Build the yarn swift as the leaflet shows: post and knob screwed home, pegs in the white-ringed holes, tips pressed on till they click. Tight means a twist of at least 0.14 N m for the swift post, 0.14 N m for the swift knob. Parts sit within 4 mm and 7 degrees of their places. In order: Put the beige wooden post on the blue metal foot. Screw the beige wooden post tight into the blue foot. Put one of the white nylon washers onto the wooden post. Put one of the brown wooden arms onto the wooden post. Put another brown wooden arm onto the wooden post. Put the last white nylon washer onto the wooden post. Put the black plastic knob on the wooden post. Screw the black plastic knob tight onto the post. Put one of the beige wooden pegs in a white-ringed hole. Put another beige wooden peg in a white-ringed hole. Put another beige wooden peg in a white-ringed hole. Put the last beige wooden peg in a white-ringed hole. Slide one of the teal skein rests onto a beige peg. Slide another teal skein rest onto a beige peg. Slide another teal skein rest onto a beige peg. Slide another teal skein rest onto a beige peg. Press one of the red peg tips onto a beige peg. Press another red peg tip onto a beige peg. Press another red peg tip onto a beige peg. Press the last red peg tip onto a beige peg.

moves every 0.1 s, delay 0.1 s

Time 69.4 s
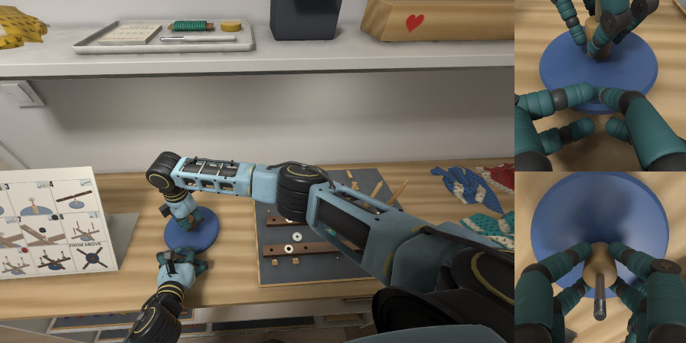C546 R449646330503600502577499436014t519485632i519515632m481512631r481488631e523582312 L449651315492542590600504507000t501499632i519487606m481487605r481513605e416617199 E476546

R501502500m500495500r500506500
R501502500t500503499i500494498m500496498r500504498 L500503499
Rt500507498i500487495m500490495r500510495
Rt500510496i500483493m500486492r500513492
Ri500485494m500488494r500512494 L500504499
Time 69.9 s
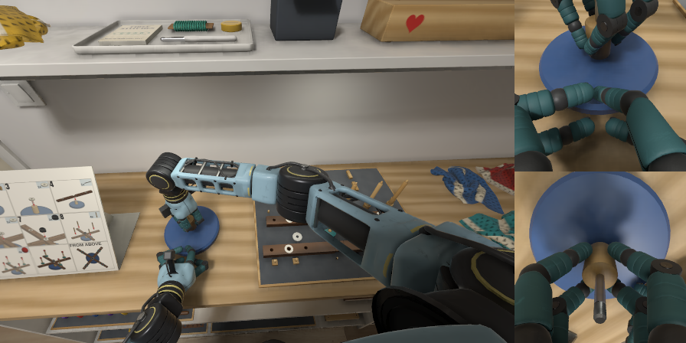C546 R446645331503600502576499435013t519485631i519514631m481508631r481493631e520581312 L447649317493542591600505505000t501500632i519487606m481487605r481513605e412616201 E476546

Rr500511494
R500501500 Lt497500499
Ri500485494m500489494r500512494
R500502500m500488494
Rt499509497i500483493m500486493r500514493 Lt497501500
Rt499510496i500481491m500485492r500516491
R501501500m500484492
L499503500
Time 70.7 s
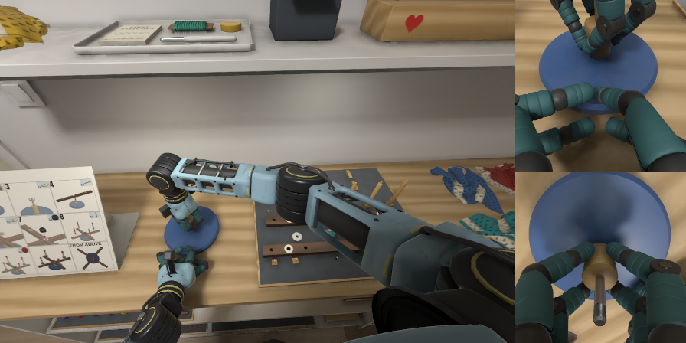C546 R446646331503600502576499435009t519487630i519513631m481506630r481494630e520581312 L447649317493542591600504505000t501499632i519487606m481487605r481513605e412616201 E476546

Lt497502499
Lt497503500
R500502500500502500500 Lt497502499
R500501500500519500500 Lt497503500
R500501500500540500500 Lt498501499
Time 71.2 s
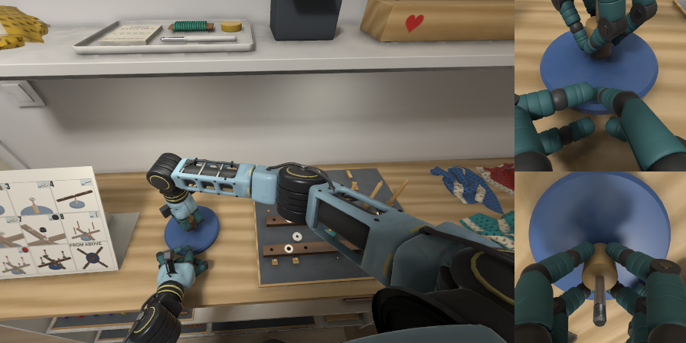C546 R446646332503600502575499434009t519487630i519513630m481506630r481494630e520581312 L446649317493542591600504505000t500499633i519487606m481487605r481513605e412616201 E476546

R500501500500558500500 Lt498503499
R501502499500567500500 Lt498503499
R501502499500571500500 Lt498503499
R501501499500573500500 Lt498502499
R501501499500573500500
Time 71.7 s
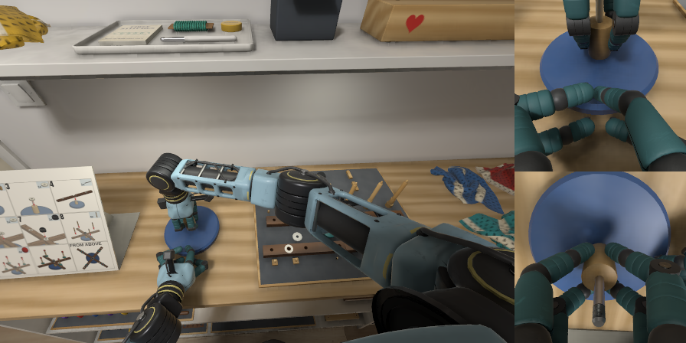C546 R445646333503600500509500400009t519487630i519512630m481506630r481494630e520583311 L447649317493542591600504505000t501500632i519487606m481487605r481513605e412616201 E476546

R501501499500573500500
R501502498500573500500 Lt498500499
R501502498500574500500
R501501498500574500500
R501501498499574500500 Lt497501499
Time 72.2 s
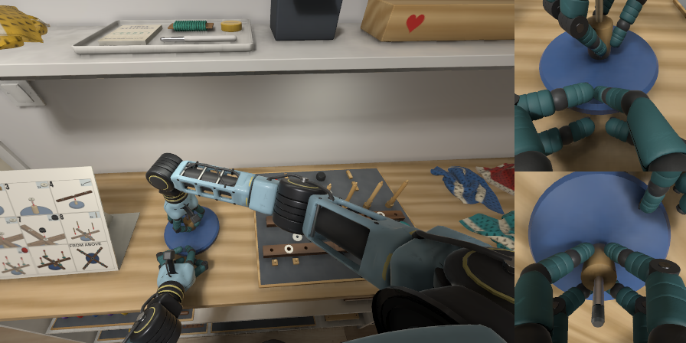C546 R447647334502600498431500428008t519487630i519512630m481505630r481494630e522587308 L449651315492542590600504507000t502500632i519487606m481487605r481513605e417617198 E476546

R501501498499573500500 L500503499
R501502498500573501500 Lt497501500
R500501498500573500500
R500501498500574500500 Lt497501500
R500502498500574500500 Lt497501499
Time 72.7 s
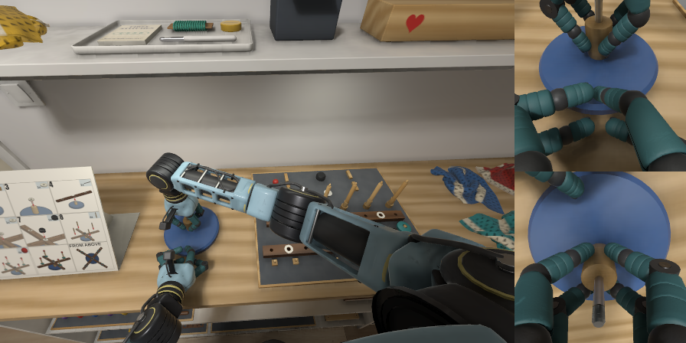C546 R449647336499600497401500516008t519487630i519512630m481505630r481494630e521591305 L449651315492542590600505507000t501499632i519487606m481487605r481513605e416617198 E476546

R499501498500574500500
R499501498500573501500
R499501499500573501500
R499501499500573500500
R499501499500573500500 Lt497502500
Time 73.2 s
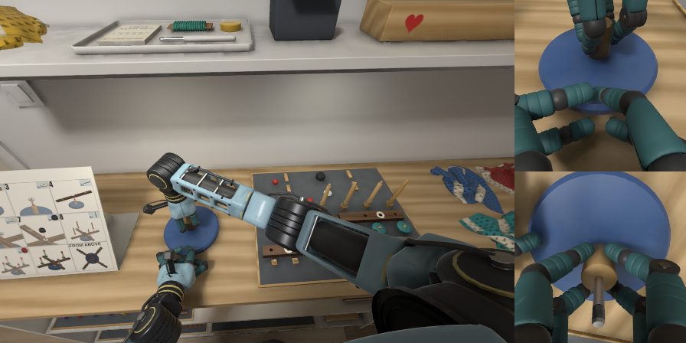C546 R450646337497600499467500594008t519487630i519511630m481505630r481494630e516593302 L446649317493542591600505505000t501499632i519487606m481487605r481513605e412616200 E476546

R499502499500573500500
R499501499501574500500 L499504499
R498501500501574500500
R499501500501574500500
R499501500500573500500
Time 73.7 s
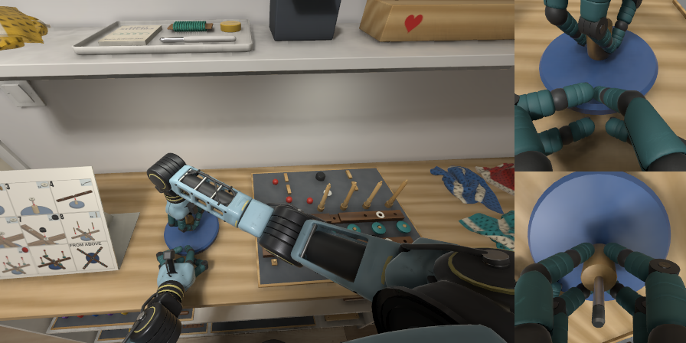C546 R450646334498600502551500586008t519487630i519511630m481505630r481494630e514596298 L446649317493542591600505505000t501499632i519487606m481487605r481513605e412616201 E476546

R500501500500571500500
R500501500500554500500
R500501501501533500500 L500504500
hold
hold
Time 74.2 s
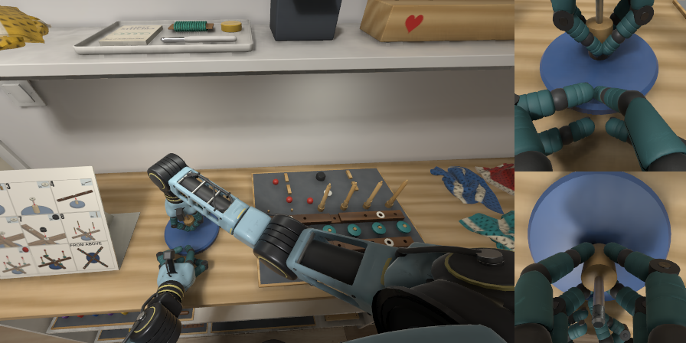C546 R449646332500600503598500521008t519487630i519511630m481505630r481494630e511597293 L446649317493542591600504505000t501500633i519487606m481487605r481513605e412616201 E476546

R500501501500503500500
L500503500
hold
L500504500
R500500500500500500500t500508497i500486494m500488494r500513494
Rt500503499i500495498m500495498r500505498
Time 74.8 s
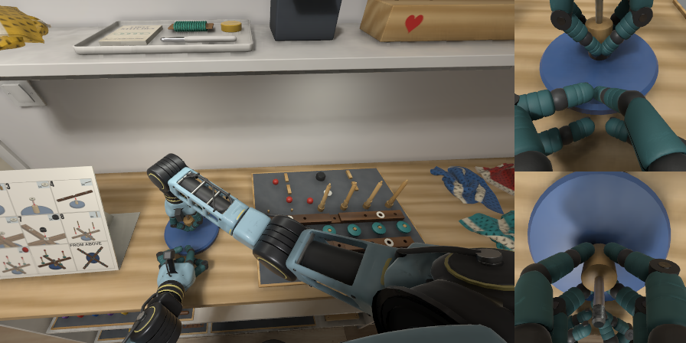C546 R449646332500600503599499517008t519487630i519511630m481505630r481494630e511598293 L446649317493542591600505505000t501500632i519487606m481487605r481513605e412616201 E476546

Rt500499500i500501500m500501500r500499500
Rt500497500i500503500m500503500r500497500
Rt500495500i500504500m500505500r500495500 L500503500
Rt499491500i500508500m500514500r500486500 Lt498502499
R501500501t499491501i500509500m500517501r500483501
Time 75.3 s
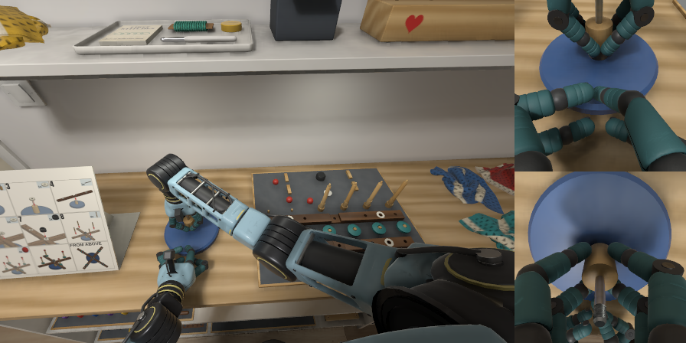C546 R449646332500600503598499517016t519483630i519516631m481508630r481491630e511598293 L447649317493542591600504505000t501500632i519487606m481487605r481513605e412616201 E476546

Rt499497501i500506501m500517501r500484501
Rt500501501i500502501m500506501r500493501 Lt498501499
R501497500i500499500m500500501r500500501 L500503499t498500499
R500495502500498500500m500497500r500503500e502497506
R500495502500481500500i500499500
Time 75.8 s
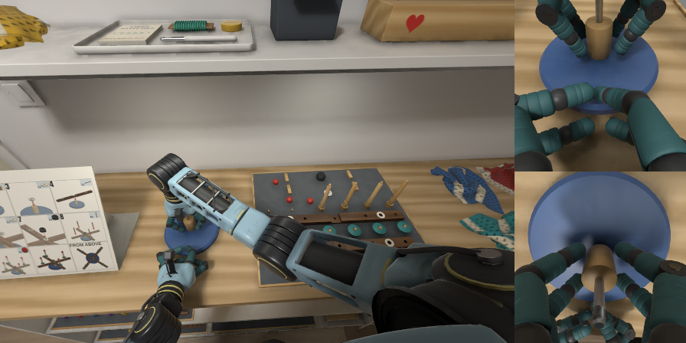C546 R449646332500600503598499517026t519479631i519522631m481523631r481477631e511598293 L447650317493542591600504505000t502500632i519487606m481487605r481513605e412616200 E476546

R500497501500460500500e508494514
R501498500500442500500 L500504499t497499499
R501499500500433500500
R501499500499429501500
R500500500499428501500
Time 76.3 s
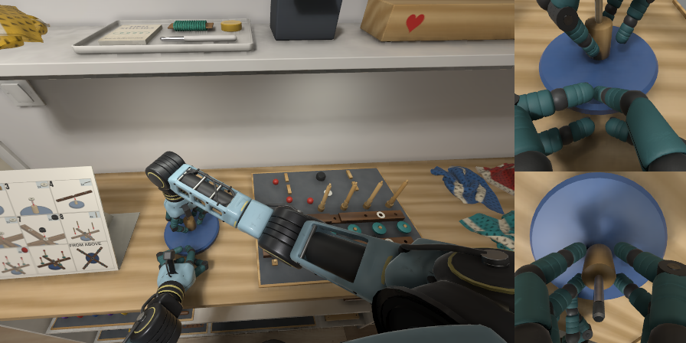C546 R450644333499600503572499569025t519479631i519521631m481522631r481478631e514596297 L447649316494542591600504505000t501499632i519487606m481487605r481513605e412616200 E476546

R501500500499428500500 Lt497501500
R500500500500428500500 L499503499
R501500500500428500500
R501500500500428500500
R501499500499427500500 L500504500t497502499
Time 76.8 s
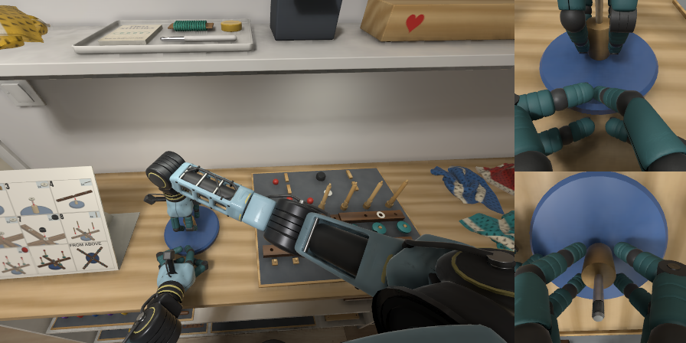C546 R450645336497600500485499599025t519479631i519521631m481521631r481479631e516594301 L447649317494542591600504505000t501500633i519487606m481487605r481513605e412616200 E476546

R501499500499427500500
R501499500499427500500e504489511 L500503500
R500500500500428500500 Lt497501499
R501500500500428500500
R501500500500428500500
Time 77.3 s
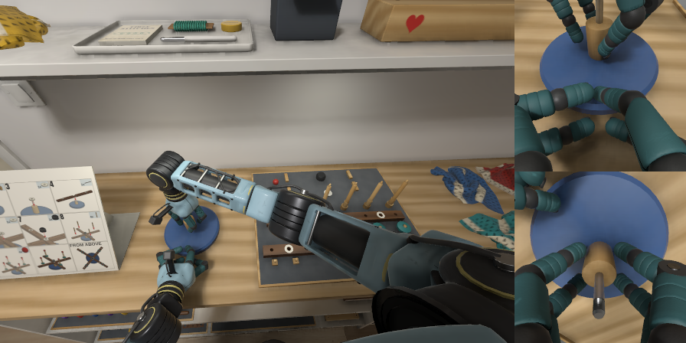C546 R448645338498600498414500552025t519479631i519521631m481521631r481479631e518591305 L447649317493542591600504505000t501500632i519487606m481487605r481513605e412616200 E476546

R501500500499428500500
R501500500499428500500
R501500499500427500500 L500504500
R500499499500427500500
R500500499500427500500
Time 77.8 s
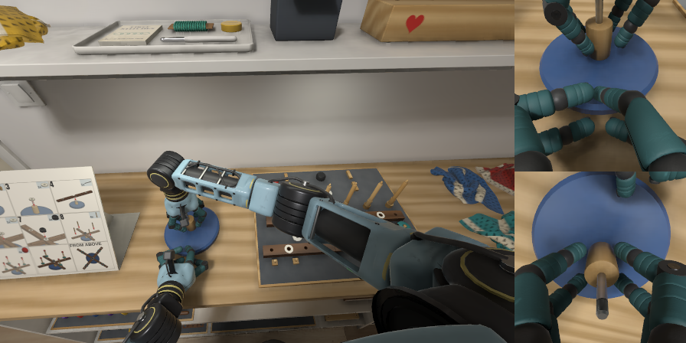C546 R446645337501600497413499451025t519479631i519521631m481521631r481479631e519588308 L447649317493542591600504505000t501500632i519487606m481487605r481513605e412616200 E476546

R501500500500428500500
R500500501500428500500
R501500500500428500500
R500499500500427500500 L500503499
R500499500500427500500e501490506
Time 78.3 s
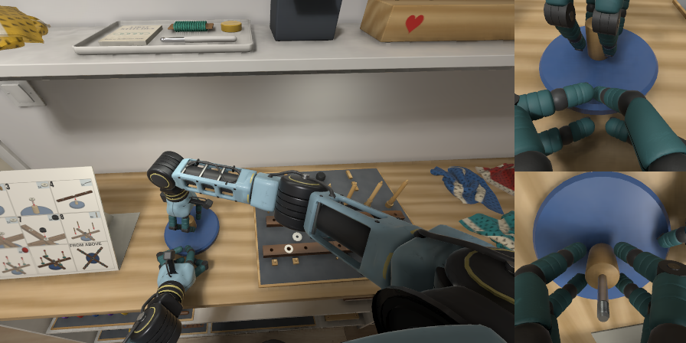C546 R445645334503600499491500400025t519479631i519521631m481521631r481479631e520585310 L447650317494542591600504505000t501499632i519487606m481487605r481513605e412616200 E476546

R500500500500427500500
R501500500500430500500
R501500500500447500500 Lt498501499
R501499500500468500500
hold
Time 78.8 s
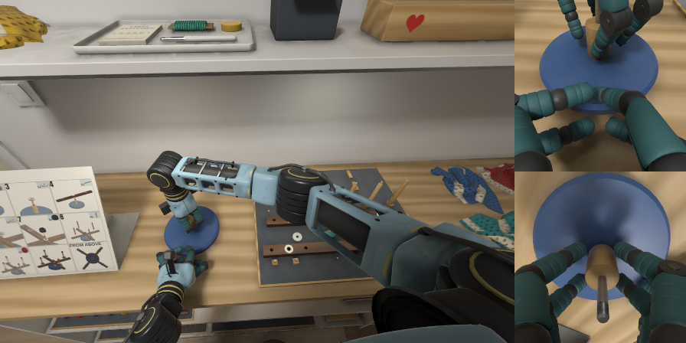C546 R449646331503600502568499427025t519479631i519521631m481521631r481479631e523583311 L449651315492542590600505507000t501500632i519487606m481487605r481513605e417617198 E476546

hold
L500503499
hold
Rt500505500i500495500m500496500r500505500 L500504499
hold
Rt500505500i500495500m500496500r500505500
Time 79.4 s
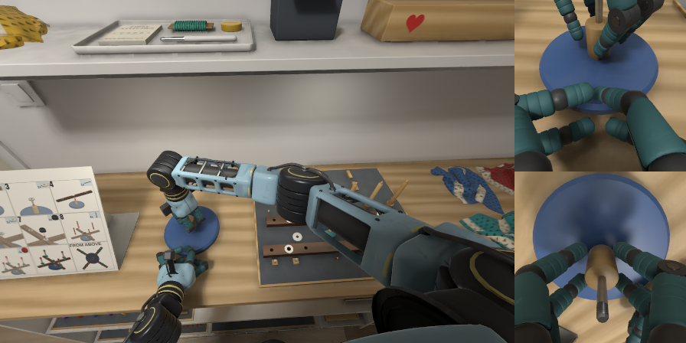C546 R449646331503600502577499436024t519480631i519520631m481521631r481479631e523583311 L449651315492542590600505507000t501500632i519487606m481487605r481513605e417617198 E476546

Rt500505500i500495500m500496500r500505500 Lt497500500
Rt500505500i500495500m500496500r500505500
Rt500505500i500495500m500495500r500505500 Lt497501500
Rt500505500i500495500m500501500r500501500
Rt500505500i500495500 L500503500t497501499
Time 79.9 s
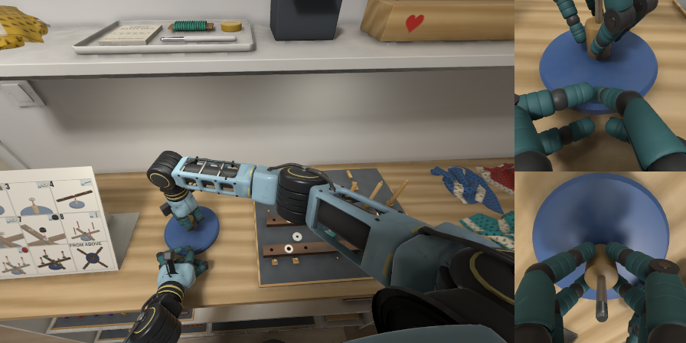C546 R447645332503600502576499435007t519489631i519512631m481516631r481486632e520581312 L447649316493542591600504505000t501499633i519487606m481487605r481513605e412616200 E476546

Rt500506500i500494500r500499500
R501501500t500500499i500494500
Rt500503499i500496498m500497499r500504499
R500502499t500507496i500489494m500489496r500512495 Lt497503500
R500502499t500512495i500483491m500482493r500519492 Lt498503500
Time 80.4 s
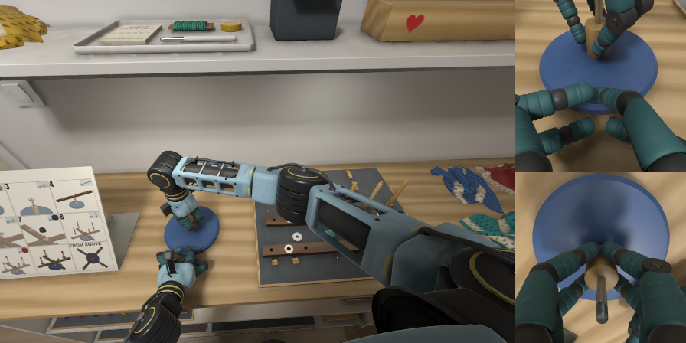C546 R447645332503600502576499435000t519492631i519509632m481517631r481485631e520581312 L447649316493542591600505505000t501499632i519487606m481487605r481513605e412616200 E476546

Rt500509496i500487493m500486495r500515494 Lt498500498
Ri500487493m500487495r500515494 Lt498503499
R500501500t499508496i500485492m500486494r500516493 Lt498502499
Rt499509495i500483491m500484493r500518492 Lt498503499
Rt499510495i500482491m500483493
hold
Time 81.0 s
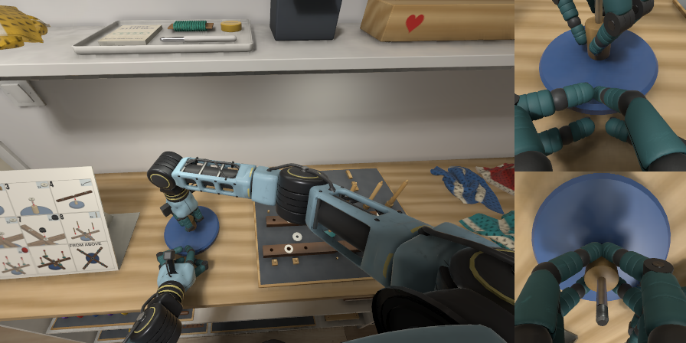C546 R447645332503600502576499435000t519496630i519507630m481514630r481488630e520582311 L447649317493542591600505505000t501499632i519487606m481487605r481513605e412616200 E476546

R501501500 L500503499t497503500
Lt497503500
L500504499
R501501500500502500500
R500501500500519500500
R500502500500540500500
R500501500500558500500
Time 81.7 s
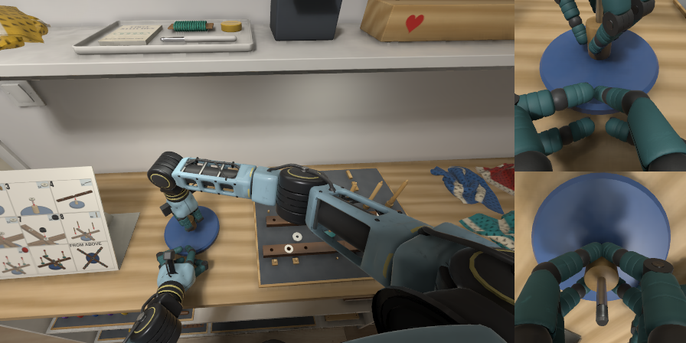C546 R447645332503600502573499432000t519496630i519507630m481513630r481489630e520582312 L447650317493542591600505505000t502500632i519487606m481487605r481513605e413616200 E476546

R500501500500568500500
R500501500500572500500r500518492 L500503499
R500501500500573500500 Lt496502501
R500501500500573500500 Lt496502501
R499501500500573500500 Lt497502500
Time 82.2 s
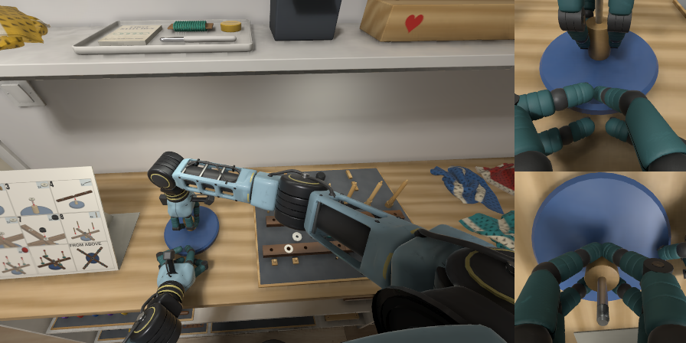C546 R445645334503600499489499401000t519496630i519507630m481513630r481489630e520585310 L446649317493542591600505505000t501499633i519487606m481487605r481513605e412616200 E476546

R499501500500573500500
R499501501500573500500 L500504500
R500501501500574500500 Lt497505500
R500501501500574500500 Lt497504500
R500501501500574500500 Lt498501498
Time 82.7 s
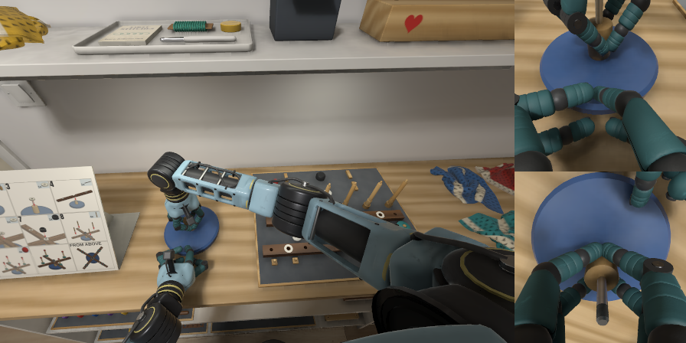C546 R445645337501600496418499443000t519496630i519507630m481513630r481489630e519588308 L446649317493542591600505505000t501499633i519487606m481487605r481513605e412616201 E476546

R500501502500573500500 Lt498498497
R501501502500573500500 Lt498500498
R501501501500573499500 Lt498503499
R501501501501574499500
R502501502501574500500
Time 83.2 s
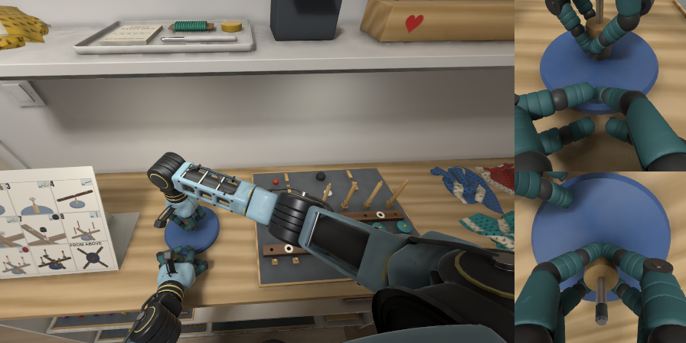C546 R448645337498600496410500544000t519496630i519507630m481512630r481489630e518591304 L446649317493542591600504505000t501501632i519487606m481487605r481513605e413616201 E476546

R502502501501574500500 Lt497501499
R502501501500574500500 Lt497501499
R502501501500573500500 Lt497499499
R503501501500573500500 Lt497501499
R503501501501573500500 L501504500
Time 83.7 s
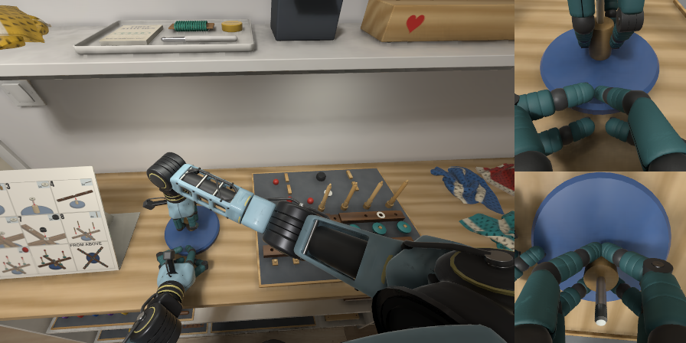C546 R450645336496600499486500599000t519496630i519507630m481512630r481489630e516594300 L447650317494542591600504505000t502501632i519487606m481487605r481513605e413616201 E476546

R502502500500574500500 Lt497500499
R502501500500574499500 Lt497500499
R502501500500574499500 L501503500
R502501500500574499500 Lt497500499
R502502500500572499500
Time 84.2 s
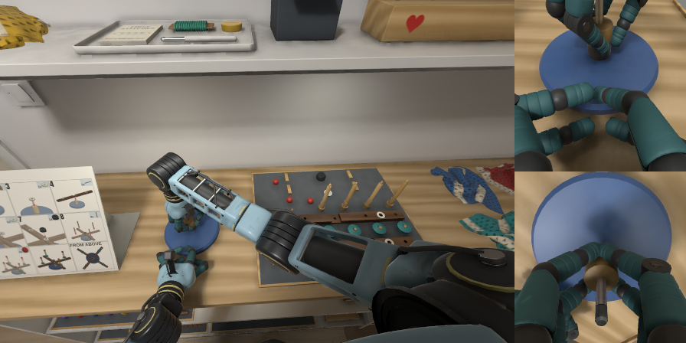C546 R450646333497600502566500575000t519494630i519505630m481513630r481491630e513597295 L447650317494542591600504505000t502500632i519487606m481487605r481513605e413616200 E476546

R502499500500481500500
Ri500488492r500512493
Lt496500499
Lt496500499
Rr500515492 Lt496501500
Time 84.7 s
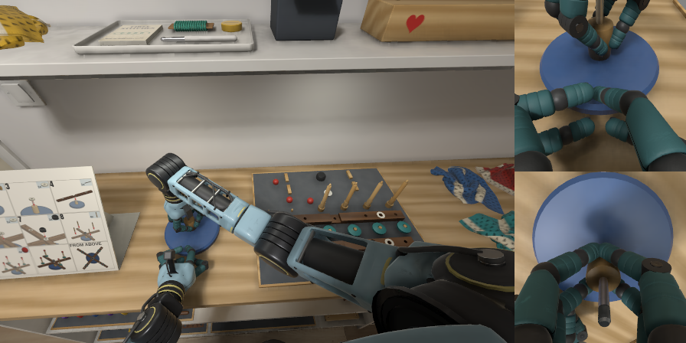C546 R450646333498600503573500569000t519494630i519505630m481512630r481491630e512597294 L447650317493542591600505505000t501499632i519487606m481487605r481513605e413616200 E476546

hold
R502499501500499500500 L500504499t497502500
R502499501500500500500 Lt498503499
R502499501500501500500 Lt498504499
L501503500t498500498
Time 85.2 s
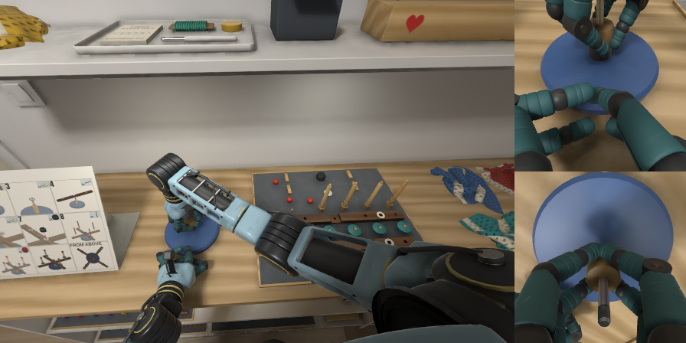C546 R450646333497600502569500573000t519494630i519505630m481512630r481491630e512597294 L447649317493542591600504505000t500498633i519487606m481487605r481513605e413616200 E476546

R501499501500501500500 Lt497504500
Lt497504499
Lt498501498
Lt498504499
Lt498503499
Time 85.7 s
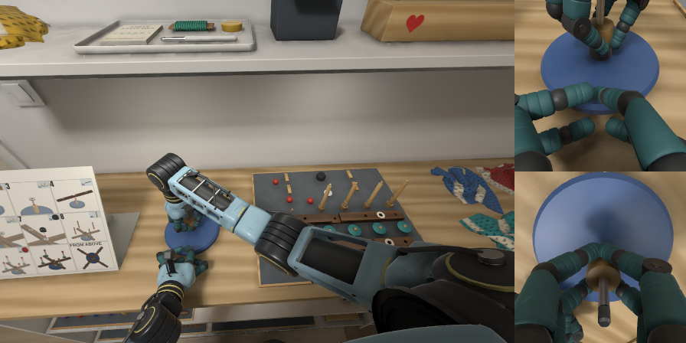C546 R450646333497600502570500572000t519494630i519505630m481512630r481492629e512597294 L447649317493542591600505505000t501499632i519487606m481487605r481513605e413616200 E476546

Ri500485492 L500503499
R502499501500500500500
R502499501500501500500 L501503499t497501499
L501504499t497501499
R501499501500502500500
R501499501500502500500
Lt497502500
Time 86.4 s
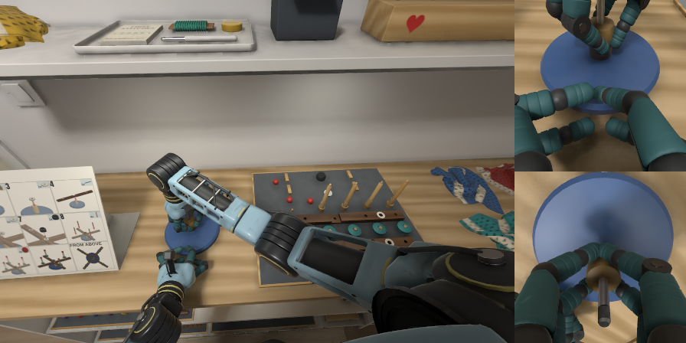C546 R450646333497600502571500571000t519494630i519505630m481512630r481492629e512597294 L447650317493542591600505505000t502500632i519487606m481487605r481513605e413616200 E476546

hold
Lt497502500
Lt497501500
hold
L501503499
Lt497502500
hold
Lt497503500
R502499501500501500500
R502499501500502500500
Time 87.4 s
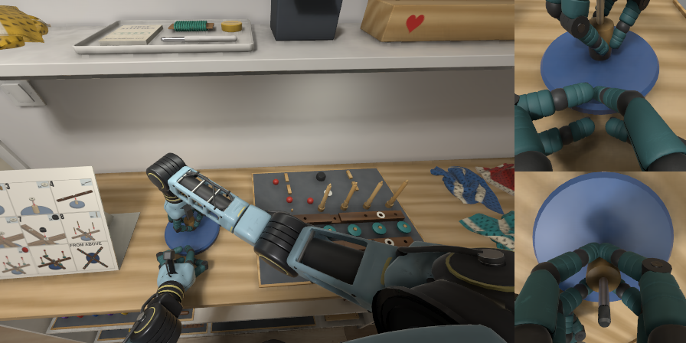C546 R450646333498600502571500570000t519494630i519505629m481512630r481492629e512597294 L447649317493542591600505505000t501499632i519487606m481487605r481513605e413616200 E476546

R502499501500503500500
hold
hold
Lt497503499
Rr500514493
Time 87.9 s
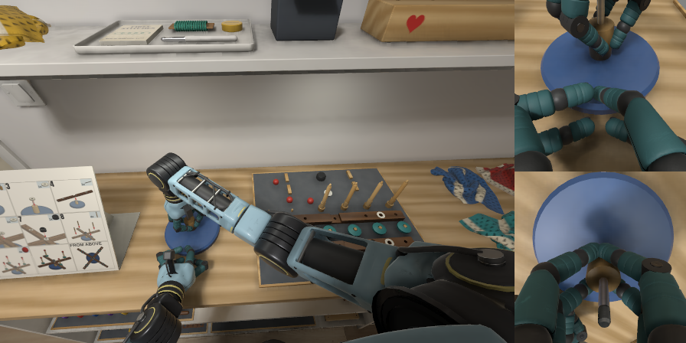C546 R450646333498600502573500568000t519494630i519505629m481513630r481492629e512597294 L447649317493542591600505505000t501499632i519487606m481487605r481513605e413616200 E476546

hold
hold
R501499500500502500500e502498504
Lt496502499
R502499501500503500500
R502499501500503500500e503498505 Lt496501500
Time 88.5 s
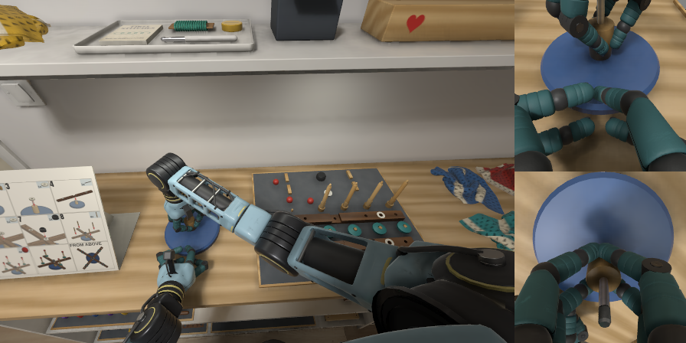C546 R450646333498600502574500568000t519494630i519505629m481513630r481492629e513597294 L447649317493542591600505505000t501500632i519487606m481487605r481513605e413616200 E476546

Lt496501500
Lt497502499
L501504500
Lt497504499
Lt497504499
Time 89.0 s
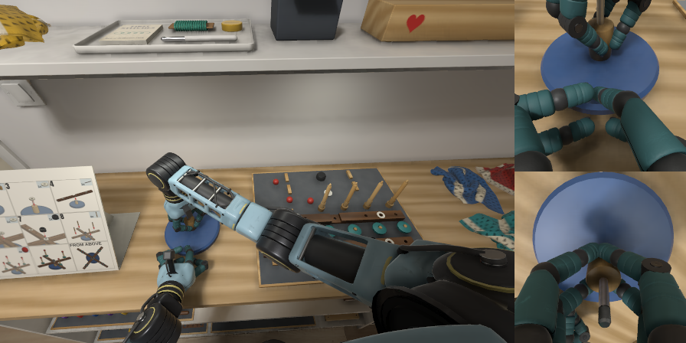C546 R450646333498600502575500566000t519494630i519504629m481513630r481492629e513596296 L447649317493542591600504505000t501499632i519487606m481487605r481513605e413616200 E476546

hold
L501503500t498503499
R502499501500502500500
Lt497503499
R502499500500503500500 L501503499
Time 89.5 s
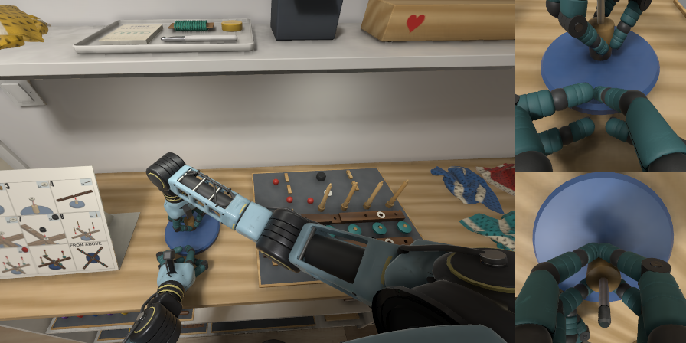C546 R450646333498600502575500566000t519494630i519504629m481513630r481492629e513596296 L447649317493542591600505505000t501500632i519487606m481487605r481513605e413616200 E476546

R502499500500503501500
hold
L501503499t497503500
R502499500500502500500
Lt496503500
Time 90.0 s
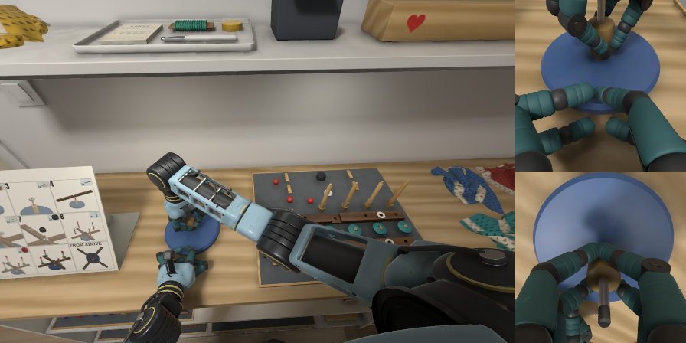C546 R452647331497600502576501565000t519494630i519504629m481513630r481492629e516598295 L449651315492542590600505507000t502500632i519487606m481487605r481513605e417617198 E476546

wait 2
Rt500508496i500489494m500487494r500510495 L502504500t497501499
Rt500492503i500506503m500502502r500494503
Rt500473506i500526507m500522505r500470507 Lt496500499
Rt500451503i500552504m500543503r500452504
R502500500t500451499i500558502m500542501r500451500
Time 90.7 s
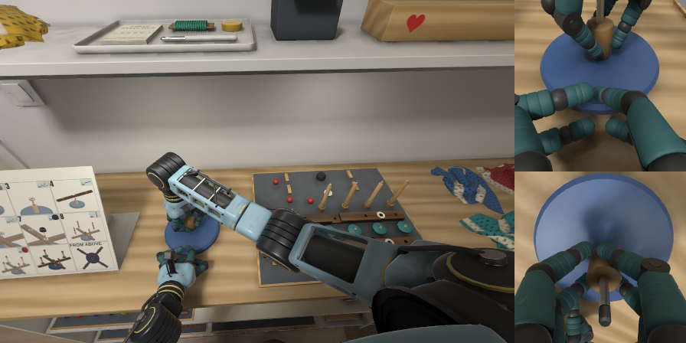C546 R450645333498600502577500564003t519485633i519505630m481517632r481486632e513596296 L447649317493542591600504505000t502499632i519487606m481487605r481513605e413616200 E476546

Ri500538499m500532497r500464496
Rt500483496i500524495m500521496r500480496 L500504499t497503500
Rr500490497
Rm500507498
Rt500499499 Lt497504500e510503495
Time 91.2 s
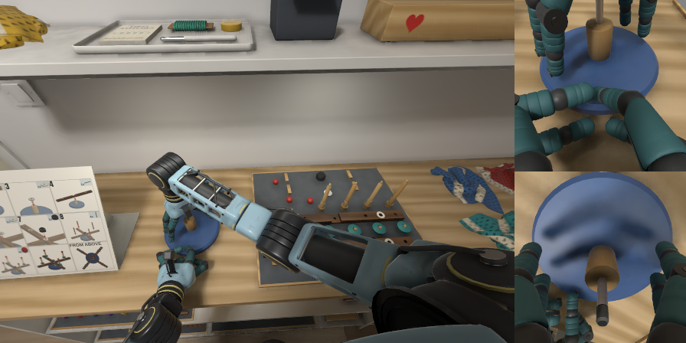C546 R450645333498600502578500563112t519435632i519563632m481565632r481435632e513596296 L447649317493542591600505505000t501499632i519487606m481487605r481513605e413616200 E476546

L501504500e529509486
Le549513478
Le562513475
L500504499e568510477
Lt497505501e571505482
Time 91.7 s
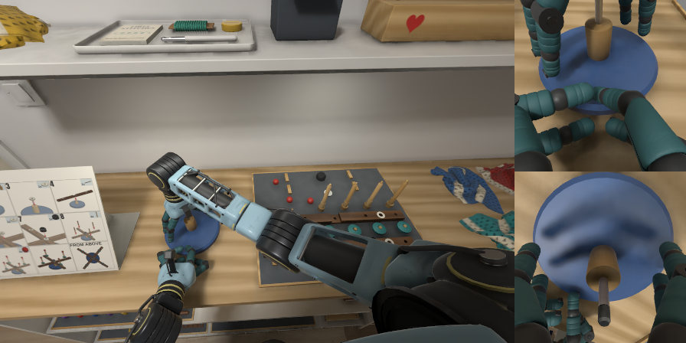C546 R450645333498600502578500563112t519434631i519565631m481566631r481434631e513596296 L447649317494542591600504505000t501498632i519487606m481487605r481513605e424619195 E476546

Lt497506501e571501487
R501498500500499500500t500511500i500490500m500489500r500511500 Le561498492
R501493500500498500500t500512500i500488500m500488500r500512500 L499503498
R501484500500496500500t500511500m500489500r500512500 L500502497500499500500t497506501
R501470500501493500500t500511499i500490499m500490499r500511499 L500500496
